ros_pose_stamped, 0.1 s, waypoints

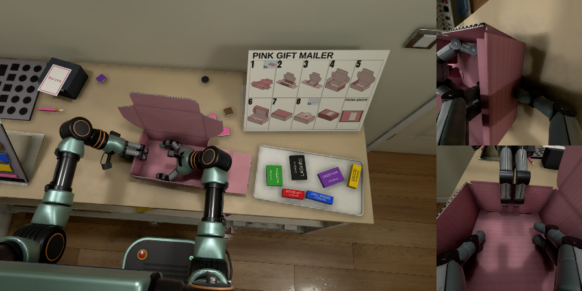R 453 -38 33, 13 78 -61, 99 -8 11, 82, tips 0 -50 146, 12 49 147, -12 49 147. L 464 35 28, -5 -65 -76, 6 76 -65, 13, tips 0 16 130, 12 -15 131, -12 -15 132. Base. Camera 165 -245 1004, 34 2 -94, 7 -100 0
right_pose: {position: {x: 0.4529, y: -0.0384, z: 0.0333}, orientation: {x: -0.643, y: -0.625, z: -0.356, w: 0.263}}
right_gripper: {position: 0.0821}
right_thumb: {thumb_x: 0.0000, thumb_y: -0.0500, thumb_z: 0.1461}
right_index: {index_x: 0.0115, index_y: 0.0489, index_z: 0.1468}
right_middle: {middle_x: -0.0115, middle_y: 0.0495, middle_z: 0.1466}
left_pose: {position: {x: 0.4638, y: 0.0347, z: 0.0280}, orientation: {x: -0.037, y: -0.937, z: 0.346, w: 0.014}}
left_gripper: {position: 0.0133}
left_thumb: {thumb_x: 0.0000, thumb_y: 0.0156, thumb_z: 0.1301}
left_index: {index_x: 0.0115, index_y: -0.0147, index_z: 0.1312}
left_middle: {middle_x: -0.0115, middle_y: -0.0151, middle_z: 0.1318}
base: {forward: 0.0000, left: 0.0000, turn_left: 0.000}

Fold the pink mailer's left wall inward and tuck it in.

right_pose: {position: {x: 0.4524, y: -0.0305, z: 0.0173}, orientation: {x: -0.636, y: -0.623, z: -0.367, w: 0.270}}
right_gripper: {position: 0.0826}
right_thumb: {thumb_x: 0.0000, thumb_y: -0.0508, thumb_z: 0.1461}
right_index: {index_x: 0.0115, index_y: 0.0493, index_z: 0.1468}
right_middle: {middle_x: -0.0115, middle_y: 0.0494, middle_z: 0.1466}
left_pose: {position: {x: 0.4631, y: 0.0353, z: 0.0282}, orientation: {x: -0.036, y: -0.938, z: 0.346, w: 0.013}}
left_gripper: {position: 0.0000}
left_thumb: {thumb_x: 0.0000, thumb_y: 0.0119, thumb_z: 0.1282}
left_index: {index_x: 0.0115, index_y: -0.0120, index_z: 0.1288}
left_middle: {middle_x: -0.0115, middle_y: -0.0121, middle_z: 0.1300}
base: {forward: 0.0000, left: -0.0007, turn_left: 0.000}
